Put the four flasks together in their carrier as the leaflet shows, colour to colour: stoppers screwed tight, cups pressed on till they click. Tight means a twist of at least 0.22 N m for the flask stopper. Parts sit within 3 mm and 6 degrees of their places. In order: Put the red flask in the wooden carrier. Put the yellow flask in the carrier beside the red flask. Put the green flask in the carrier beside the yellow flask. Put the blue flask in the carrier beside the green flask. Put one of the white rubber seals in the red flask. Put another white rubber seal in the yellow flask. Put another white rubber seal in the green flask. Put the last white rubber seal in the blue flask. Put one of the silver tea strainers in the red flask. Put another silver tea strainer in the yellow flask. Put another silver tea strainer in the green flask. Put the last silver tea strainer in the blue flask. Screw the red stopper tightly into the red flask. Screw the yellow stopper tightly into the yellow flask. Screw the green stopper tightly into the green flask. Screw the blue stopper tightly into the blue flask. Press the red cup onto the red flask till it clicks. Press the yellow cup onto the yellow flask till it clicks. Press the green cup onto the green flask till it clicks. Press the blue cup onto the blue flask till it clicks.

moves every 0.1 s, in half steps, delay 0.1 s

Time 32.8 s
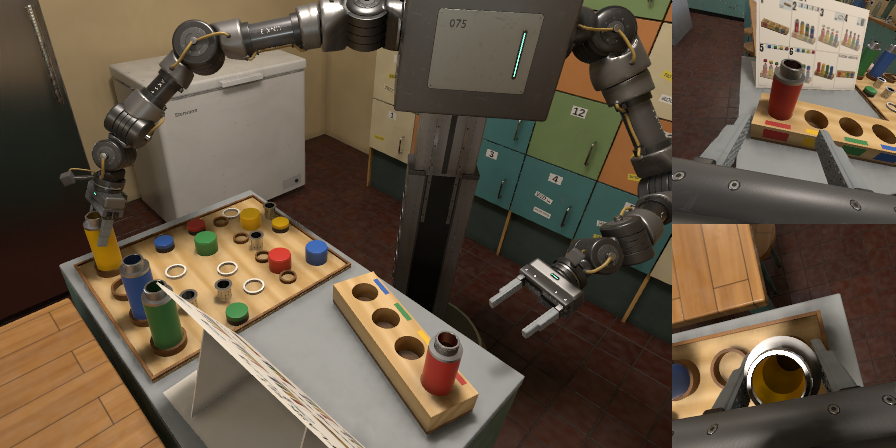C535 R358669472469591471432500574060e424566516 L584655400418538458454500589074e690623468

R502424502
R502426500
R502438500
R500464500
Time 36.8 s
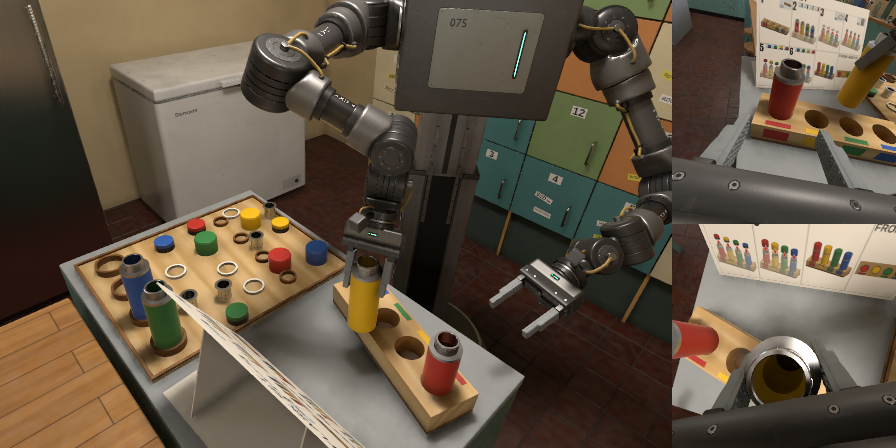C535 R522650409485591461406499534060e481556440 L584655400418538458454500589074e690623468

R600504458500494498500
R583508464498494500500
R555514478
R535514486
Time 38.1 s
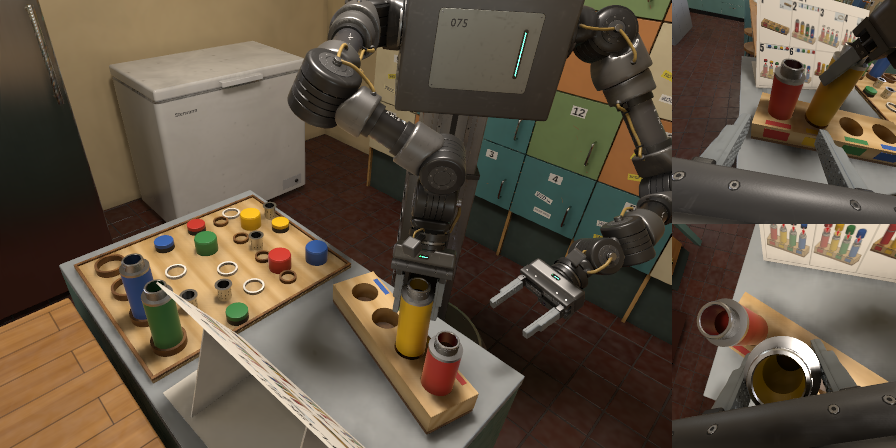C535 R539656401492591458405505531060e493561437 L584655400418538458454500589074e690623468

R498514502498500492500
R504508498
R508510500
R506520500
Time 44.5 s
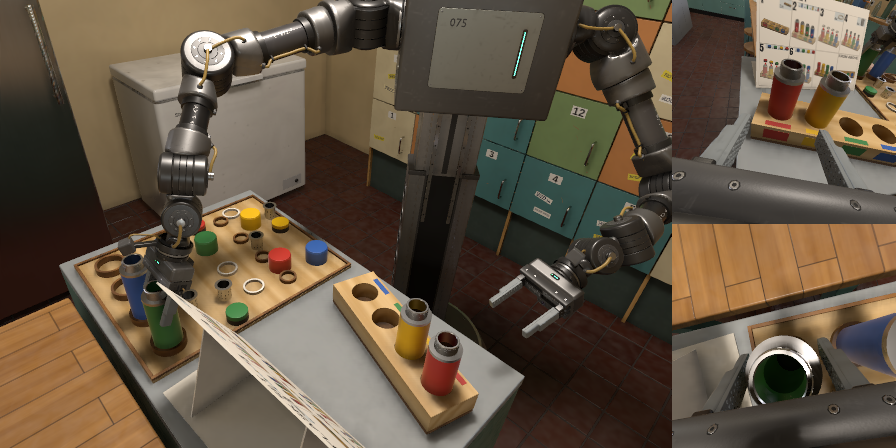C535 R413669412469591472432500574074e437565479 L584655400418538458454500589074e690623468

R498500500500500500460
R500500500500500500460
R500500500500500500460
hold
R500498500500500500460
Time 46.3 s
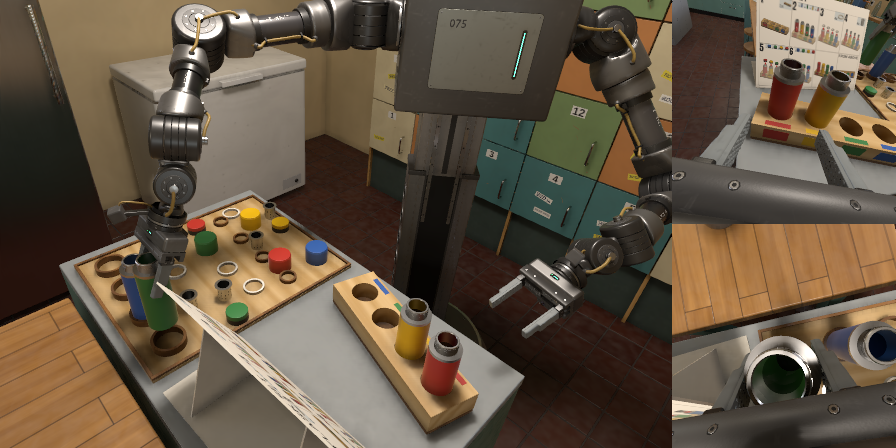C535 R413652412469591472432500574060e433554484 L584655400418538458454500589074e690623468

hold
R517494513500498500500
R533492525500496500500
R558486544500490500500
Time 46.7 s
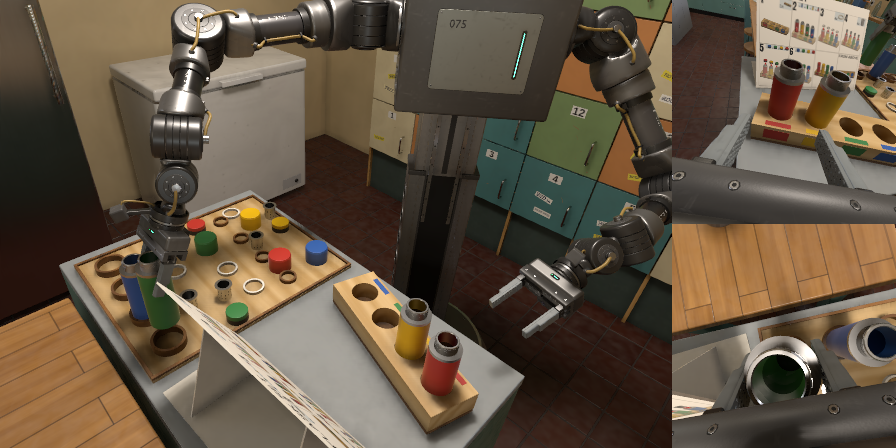C535 R414651414469591471432500573060e433554484 L584655400418538458454500589074e690623468

R576484555500486500500
R595482562500482498500
R605484558500480498500
R616490543500476500500
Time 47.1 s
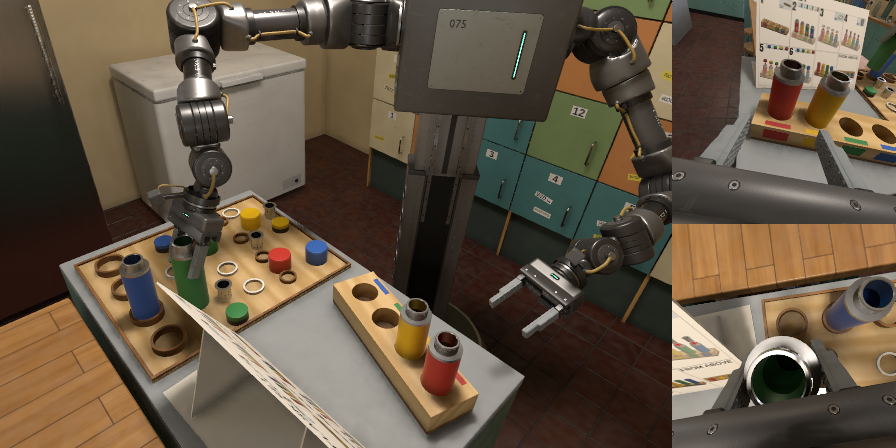C535 R432648425473591468424500565060e428551495 L584655400418538458454500589074e690623468

R621494527500476500500
R627498511502474500500e518494453
R626500499502474500500e527496435
R628504491500472500500e539498424
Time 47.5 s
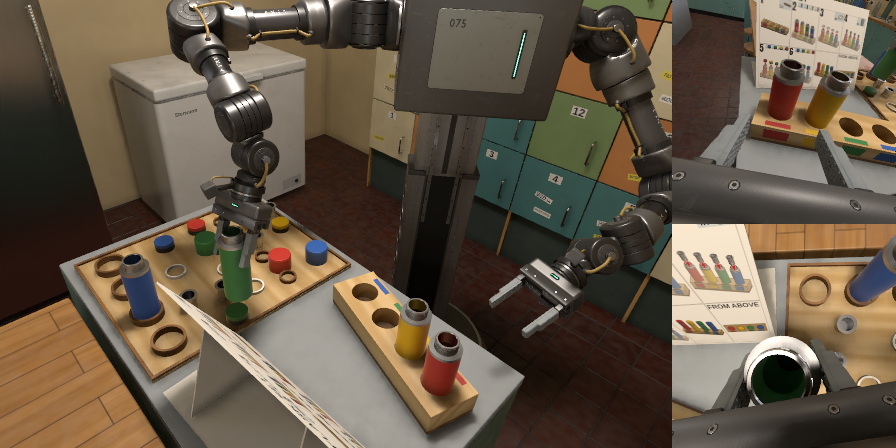C535 R456647428478590464414500551060e431551488 L584654400418537458454500589074e690622468

R628506487500472498500e543504420
R626506487500474498500e552504416
R626504487500474500500e562504409
R628504491500474500500e570504407
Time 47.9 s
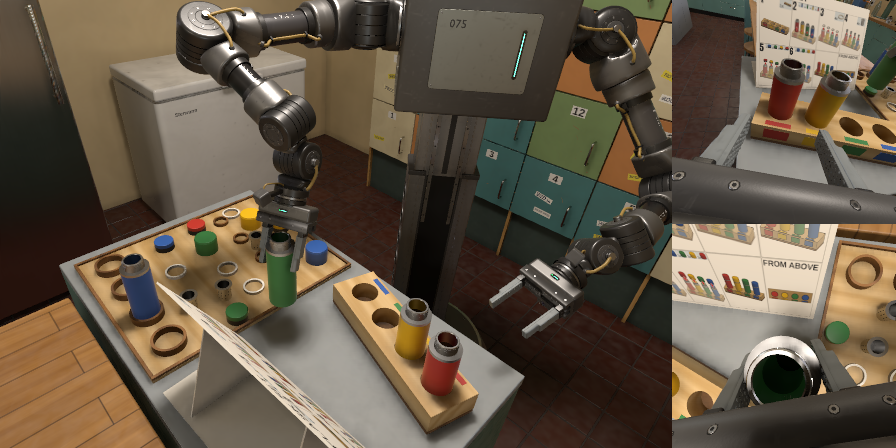C535 R480649425485590460406500535060e441552471 L584655400418538458454500589074e690623468

R628504493502474500500
R626504493500474500500
R626502493500476500500
R624504491500478498500
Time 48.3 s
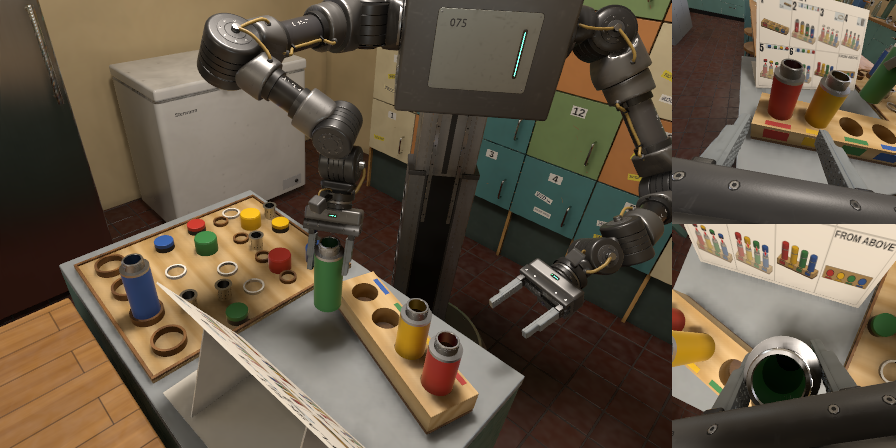C535 R505650424492591458402500518060e457554454 L584655400418538458454500589074e690623468

R622502487500480498500e603502430
R608506487500482500500e598504442 Le500502500
R590508488500486500500
R564512491500492500500
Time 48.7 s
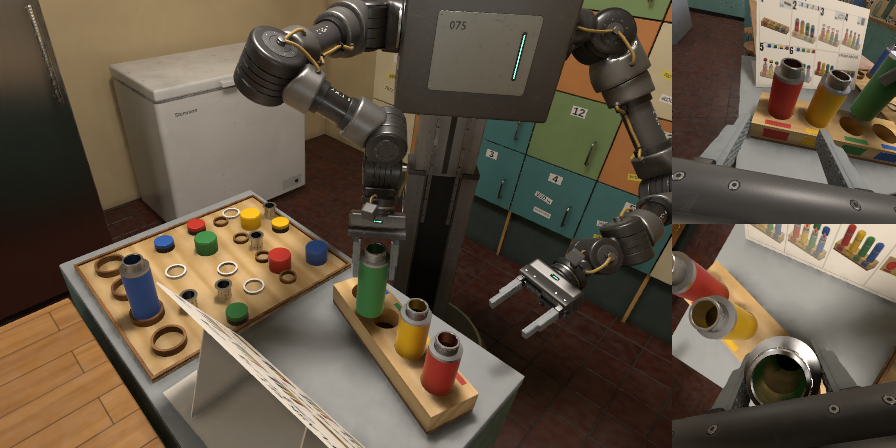C535 R526651421497591458400500506060e476555443 L584654399418537458454500589074e690623468

R538518496
R516512499
hold
hold
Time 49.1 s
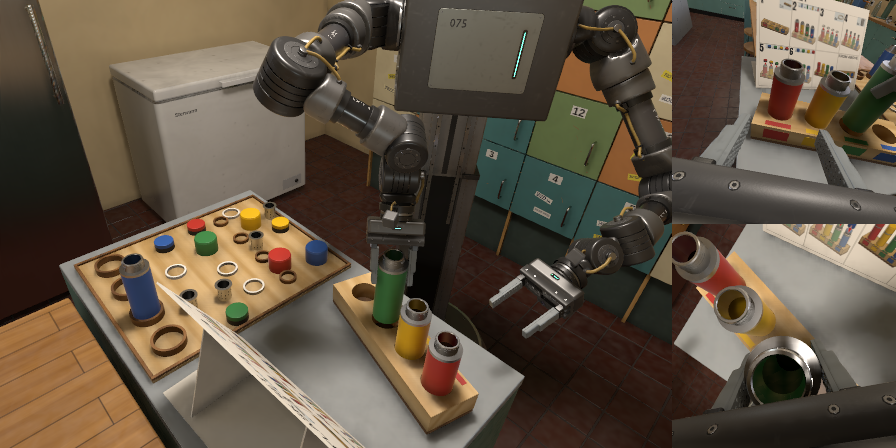C535 R531653420498591458400500505060e481558440 L584655400418538458454500589074e690623468

hold
hold
R496506502500500494500
R490512500499500488500
R486518503499500486500
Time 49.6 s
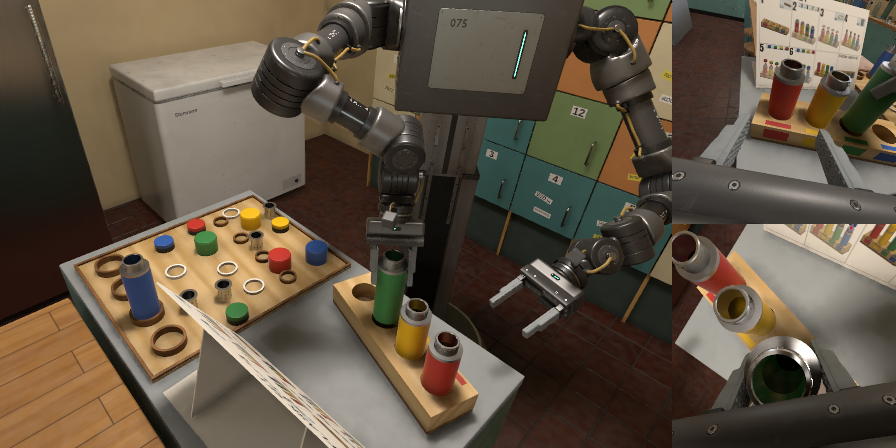C535 R531655421501591458400503505060e477559442 L584655400418537458454500589074e690623468

R488516501499500488500
R496514502500500492500
R504510500
R508512500
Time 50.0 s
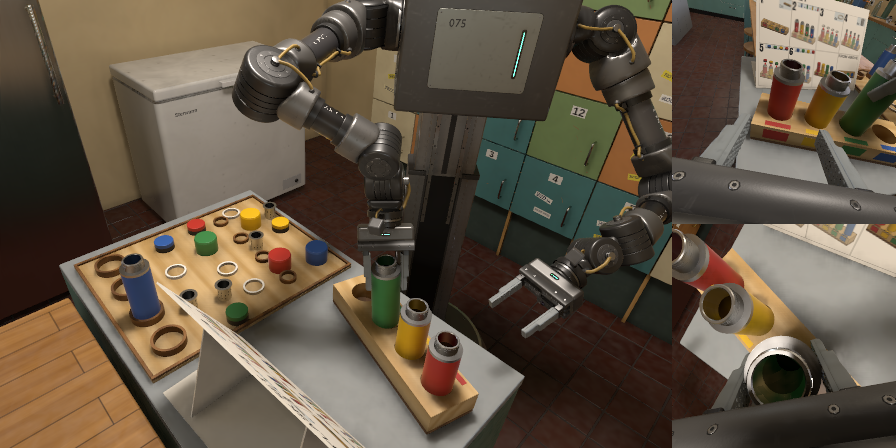C535 R529658421506590457401509505060e470563446 L584655400418538458454500589074e690623468

R506520500
R508528502500498506500
R510534502500498510500
R510534502501500512500
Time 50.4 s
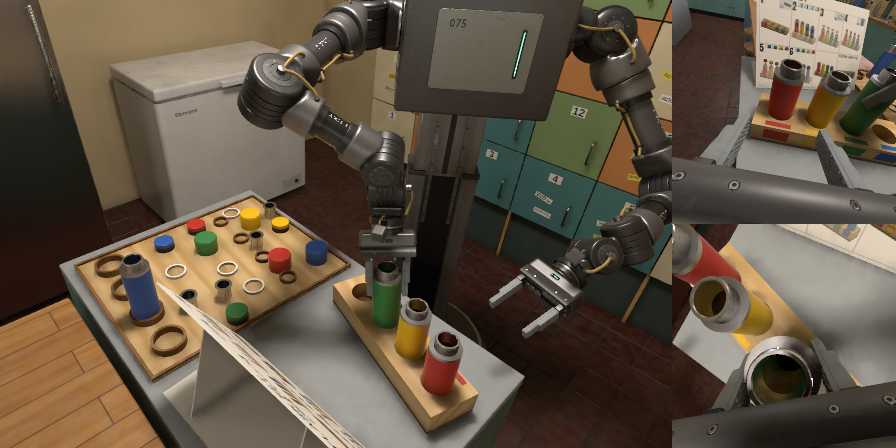C535 R530663421503590457400505504060e475567444 L583655400418538458454500589074e690623468

R508528500500502510500
R504518500
R500512502500500502500
R498506502
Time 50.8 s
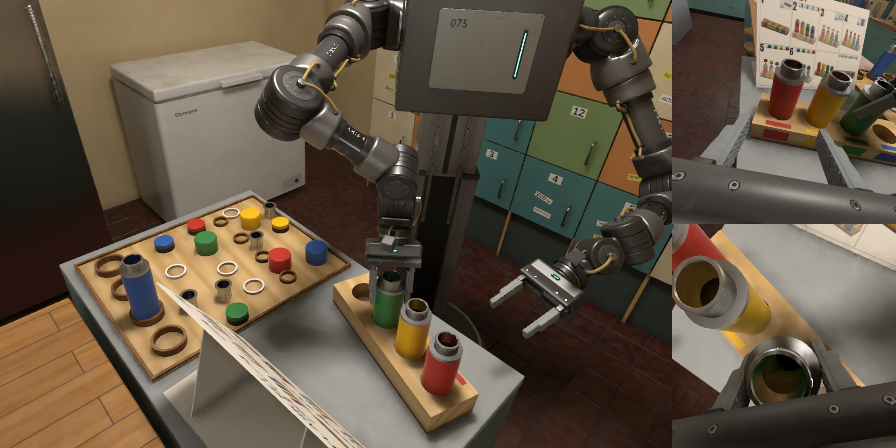C535 R532667421498591458400500505060e480570443 L584655400418538458454500589074e690623468

hold
hold
hold
R500502500500500500514
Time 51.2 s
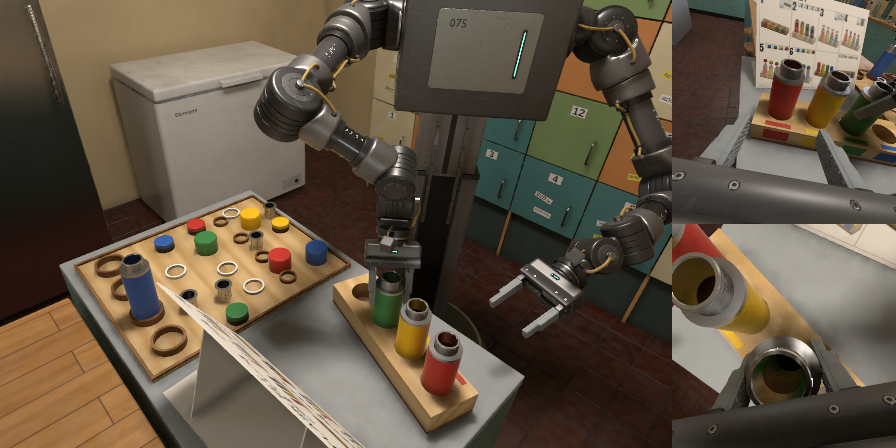C535 R531668421498591458400500505060e480570443 L584655400418538458454500589074e690623468

hold
hold
hold
hold
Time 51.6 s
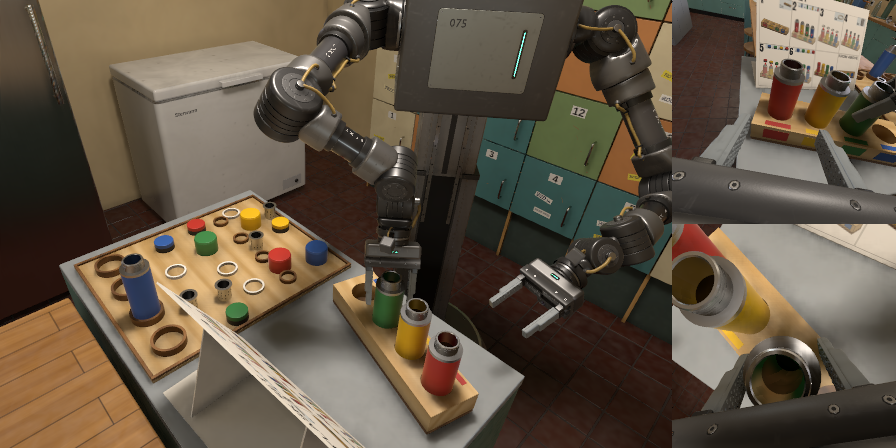C535 R531668421498591458400500505074e480571443 L584655400418538458454500589074e690623468

hold
R500490504
R501474512e504478494
R501450524e509456488
R502426536
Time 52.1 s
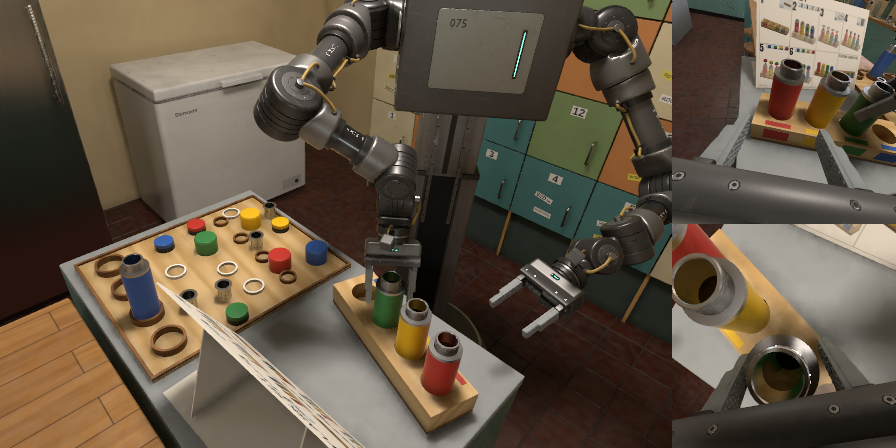C535 R531665422498590457400500505074e480567442 L584655400418538458454500589074e690623468

R494414536
R481414531502504502500
R453426516502510502500
R420444501504514500500
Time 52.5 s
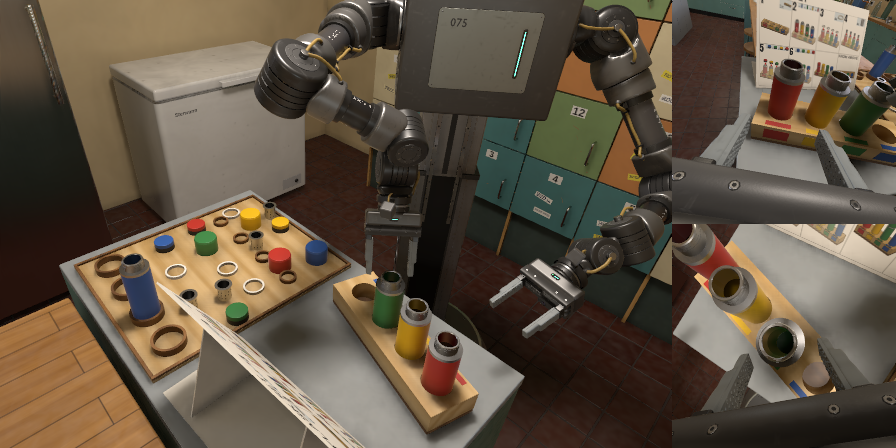C535 R529649429498591458400500506074e480553441 L584655400417537458454500589074e690623468

R393464491504516500500
R379480487504518500500e383478569
R376490491502520500500e389484581
R376496499502522500500
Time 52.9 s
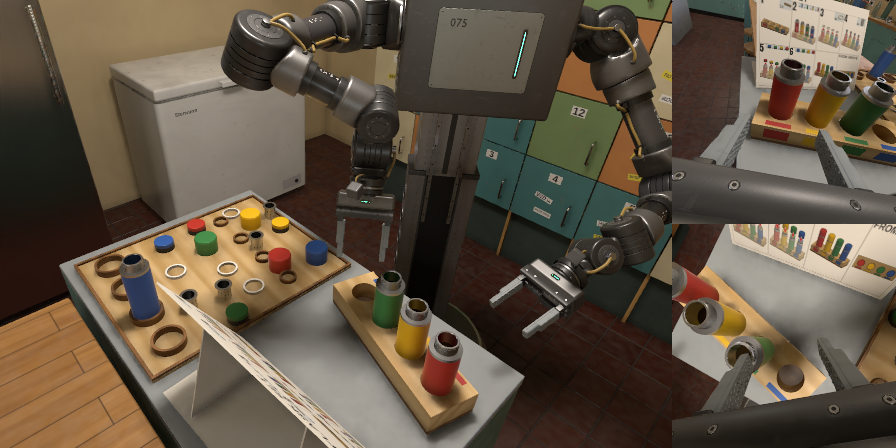C535 R509642427493592460401500517074e458548454 L584655400418538458454500589074e690623468

R380500507502522500500
R380504513504522500500
R377506515504524498500
R377506517504524498500e430504597
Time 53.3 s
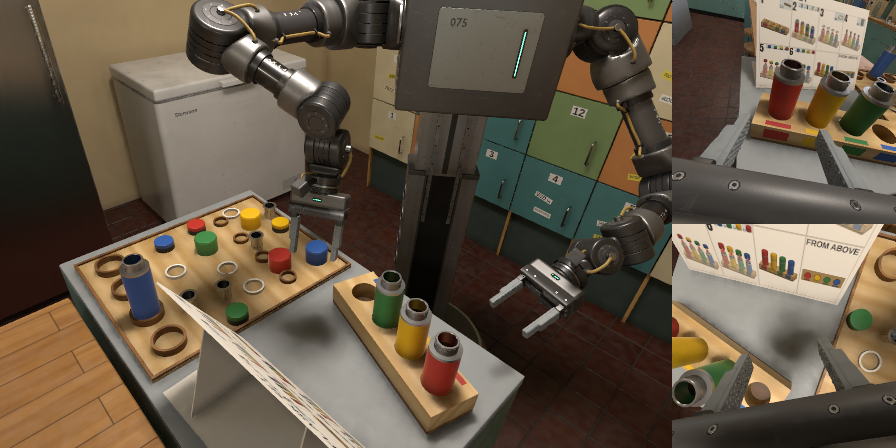C535 R485643428488592464405500532074e441549472 L584655400418538458454500589074e690623468

R377506517504524498500e440500591
R379506517502524500500e452502588
R379504515502524500500e459500580
R378504513502524500500e467504575
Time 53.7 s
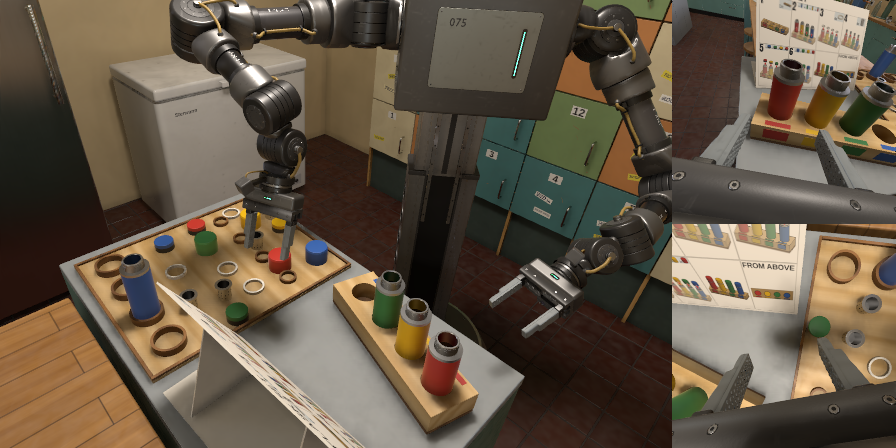C535 R462644432483593468412500547074e430549490 L584655400418538458454500589074e690623468

R378504511504524498500e475506567
R378506511504522498500e481508559
R376502511502522498500e482504551
R378500511502522500500e488502539
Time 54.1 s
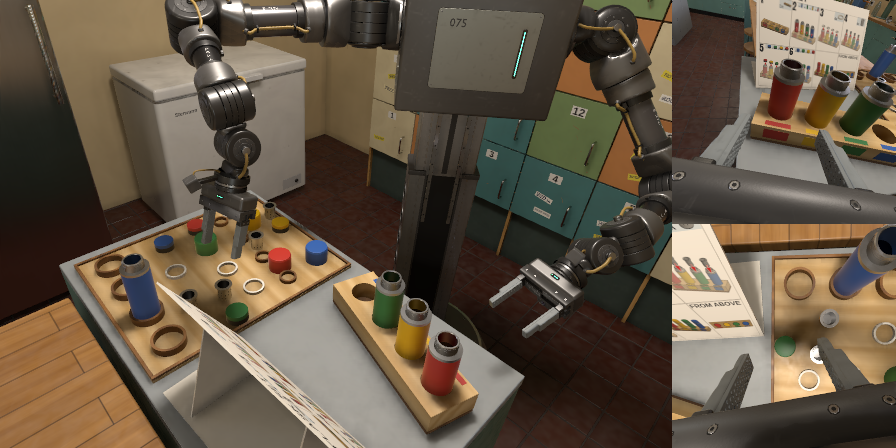C535 R438645434480594473420500560074e426550502 L584655400418538458454500589074e690623468

R380500513502520500500e489504530
R382504513502518500500e495504522
R388506511502516498500e497504512
R404508508500514498500e500504502
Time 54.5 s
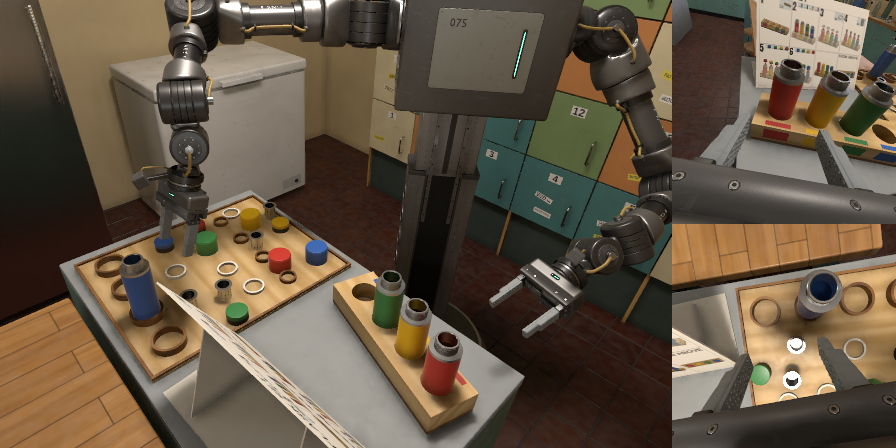C535 R414645437478595477428500570074e425551506 L584655400418538458454500589074e690622468

R426510507500510500500
R450514504
R472512501
hold
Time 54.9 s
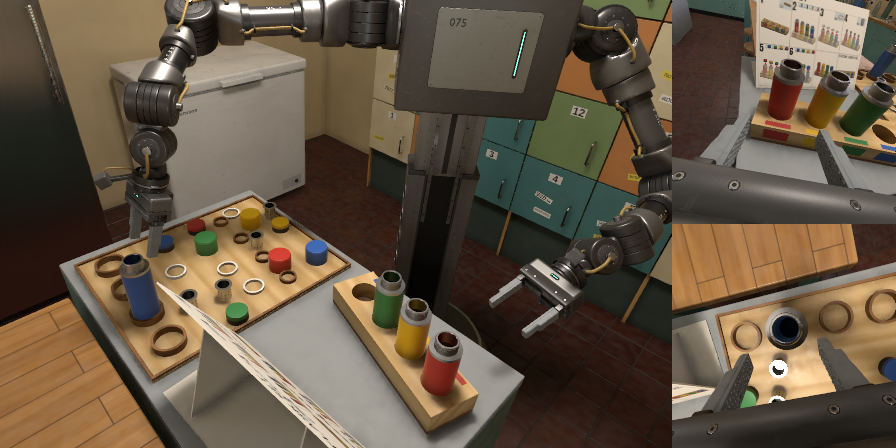C535 R401648438478595479432500574074e425552505 L584655400418538458454500589074e690623468

R498502498
hold
hold
R498516496
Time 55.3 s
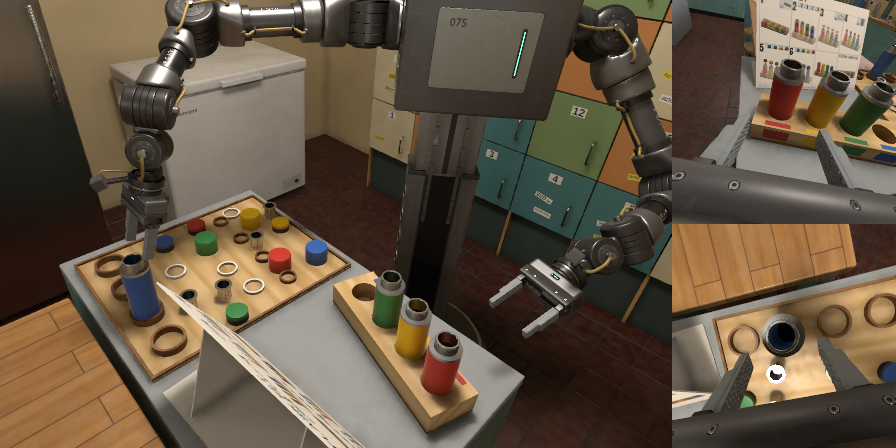C535 R400648437477595479432500574074e425552505 L584655400418538458454500589074e690623468

R492536492e505524480
R485558489
R483570487
R485570485500500500500
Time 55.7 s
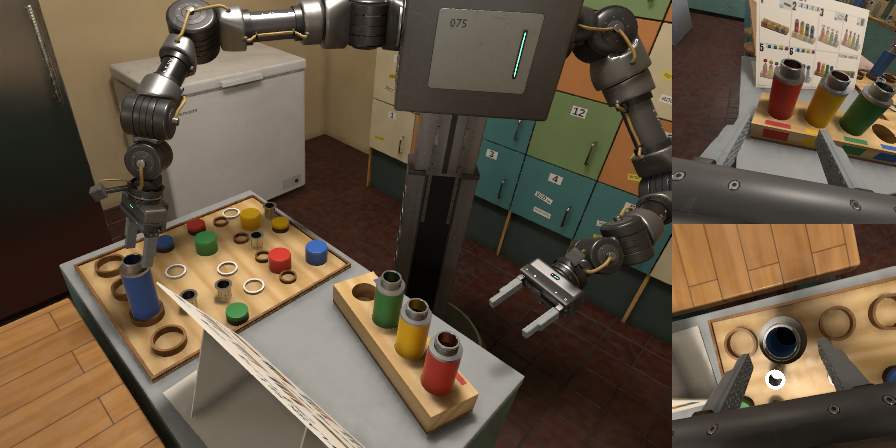C535 R398656436477595479432500574074e427557500 L584655400418538458454500589074e690623468

R485562487
R487548489
R492534492
R496518496
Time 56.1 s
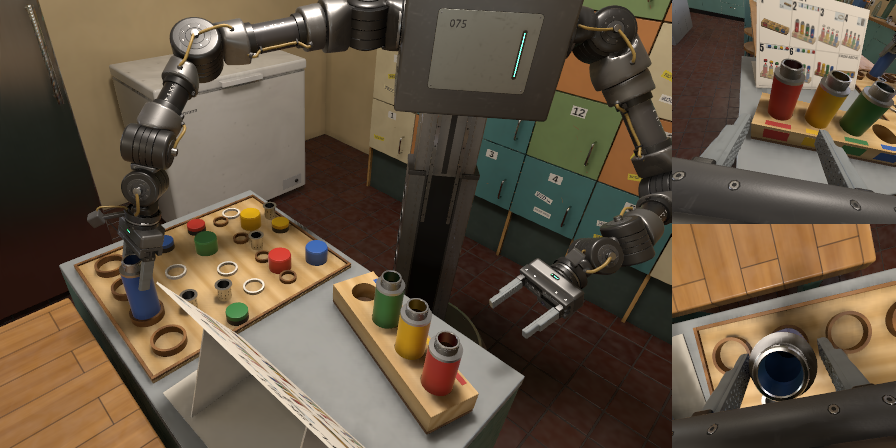C535 R396668433477595479432500574074e430564493 L584655400418538458454500589074e690623468

hold
R500500500
R500498500500500500460
R500500500500500500460
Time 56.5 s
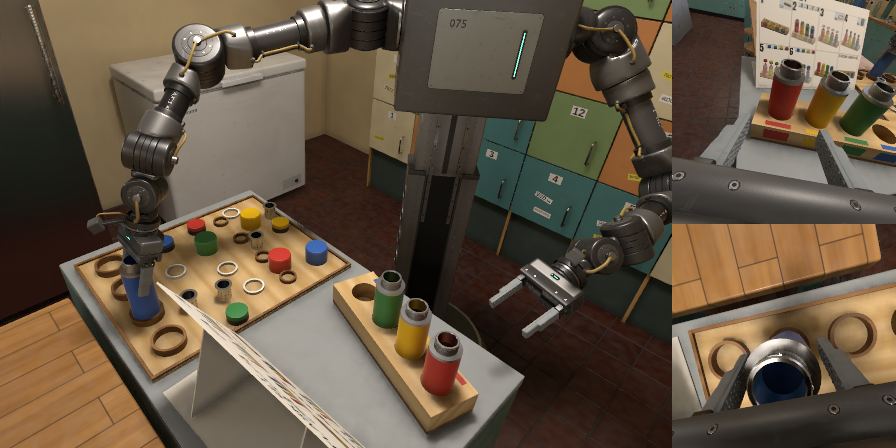C535 R395669433477595479432500574074e430564492 L584655400418538458454500589074e690623468

R500500500500500500460
R500500500500500500460
R500498500500500500490
R500484500500500500490
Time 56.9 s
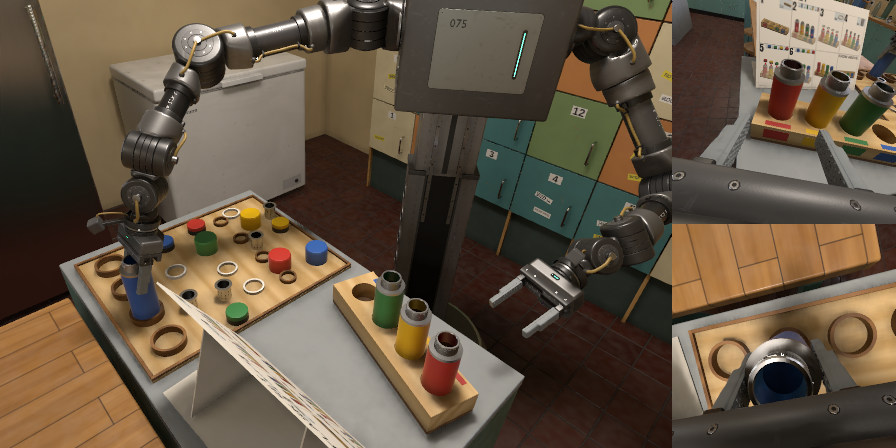C535 R395669433477595479432500574060e430564492 L584655400418538458454500589074e690623468

R500466500500500500490
R502440500
R502424500
R502424502
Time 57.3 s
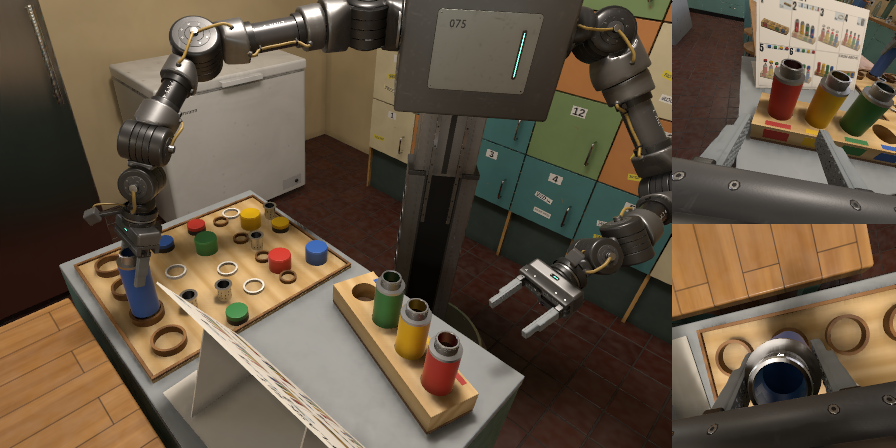C535 R395660433477595479432500574060e428559496 L584655400418538458454500589074e690623468

R500440500
R500466500
hold
hold
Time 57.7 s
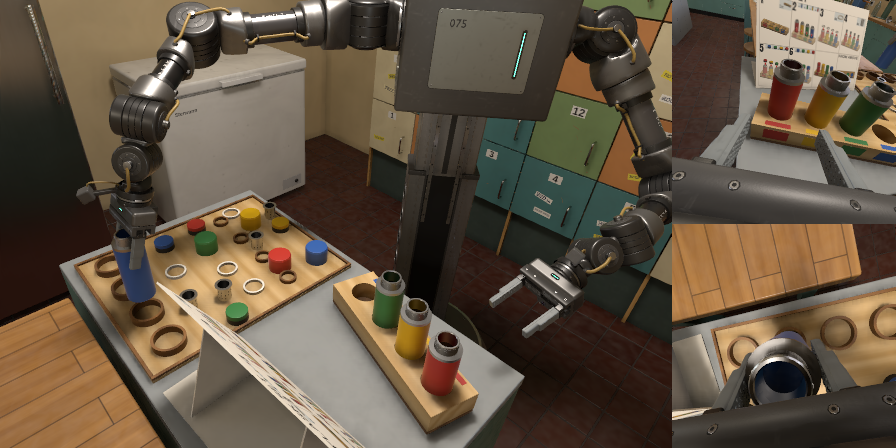C535 R395652433477595479432500574060e427556499 L584655400418538458454500589074e690623468

hold
hold
R518496503500498500500
R540496506500496500500
R568496509500492500500
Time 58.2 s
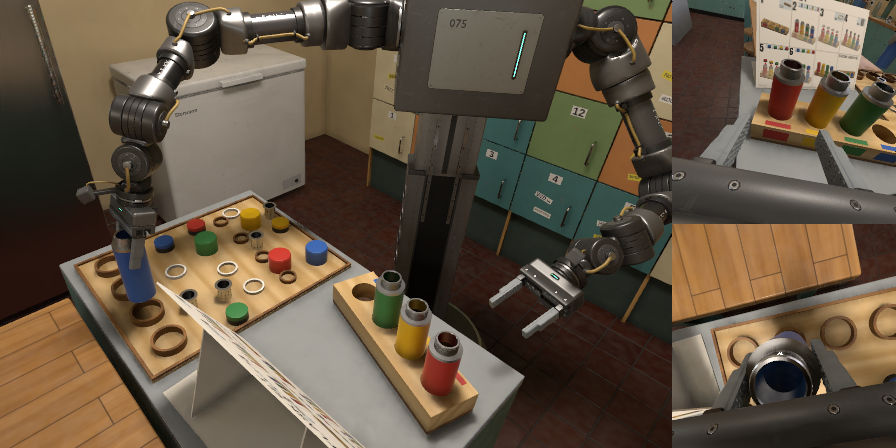C535 R397652433477595479432500573060e427555500 L584655400418538458454500589074e690623468

R589498514500488500500e493492522
R605496518500484500500e493492524
R613496521500482500500e495490518
R615496523500480498500
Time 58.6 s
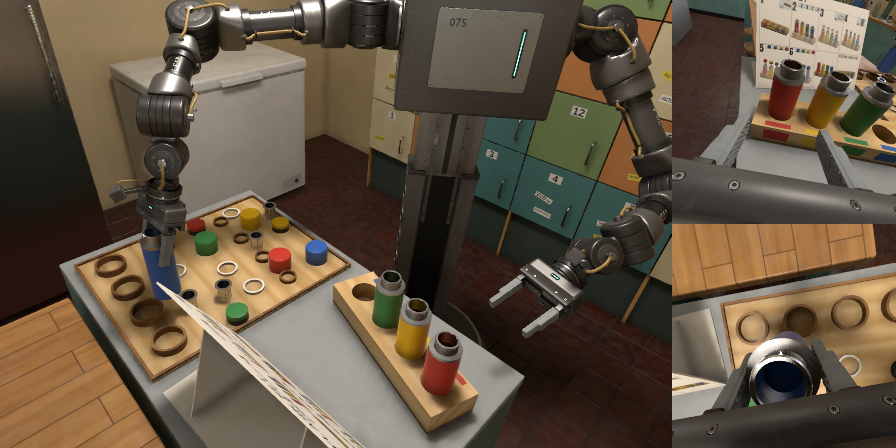C535 R414652436479595477426499567060e425554505 L584655400418537458454500589074e690623468

R617496525500478498500
R617496525500476498500
R615496527500476500500
R617494527500476500500
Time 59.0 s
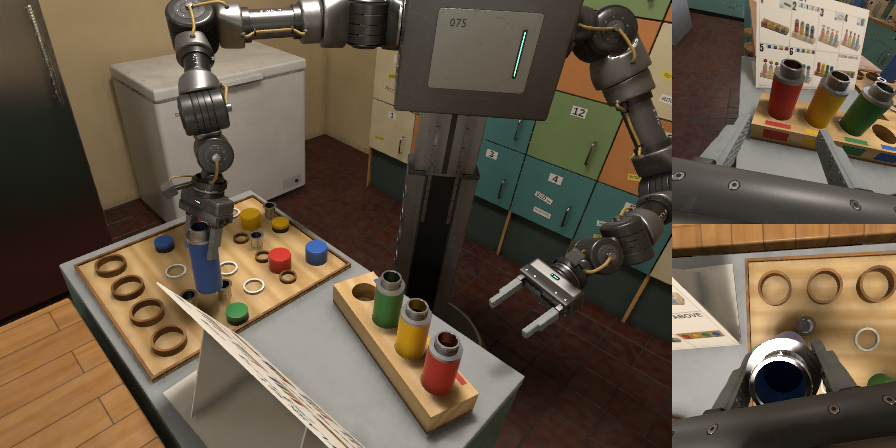C535 R437651441482595474417500556060e425554506 L584655400418538458454500589074e690623468

R619494525500476498500
R619494519502474498500e516498451
R619496513502474500500e521496429
R618496503500476500500e530496413
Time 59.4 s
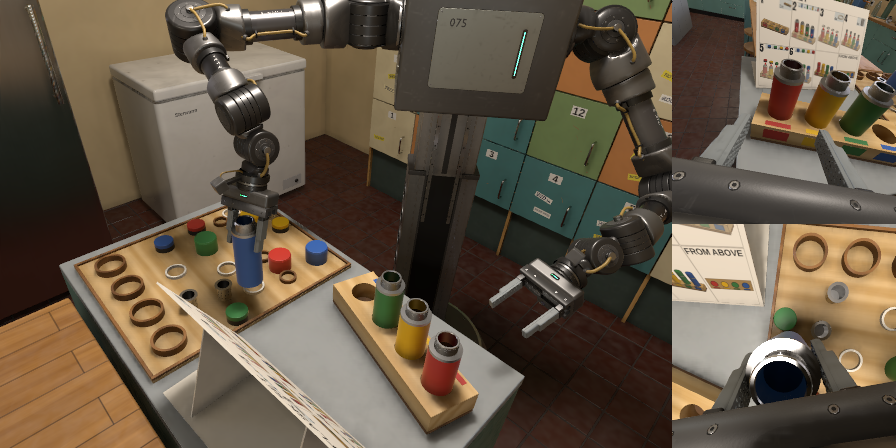C535 R460650445487595472409500541060e428554497 L584655400418538458454500589074e690623468

R620498495500476500500
R619498485502476500500
R619498481502476500500
R619498479500478498500
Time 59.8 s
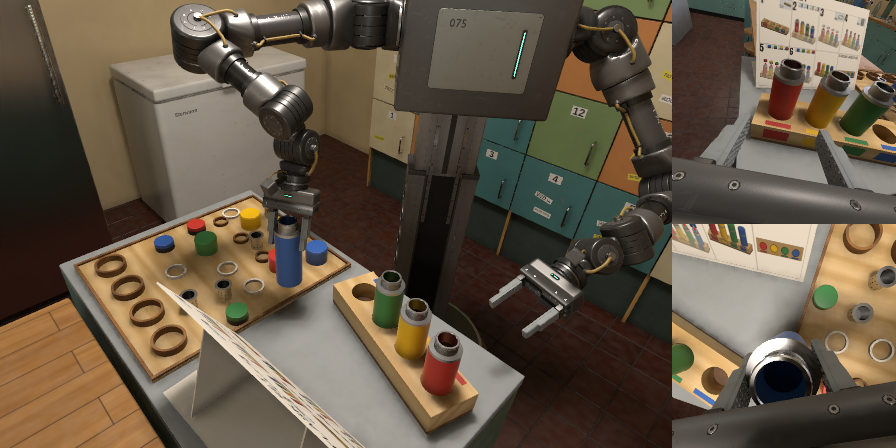C535 R483650443492595470403499526060e438554476 L584655400418538458454500589074e690623468

R619498483500478498500e589498390
R618500491500480500500
R612500497500482500500
R600502504500486500500
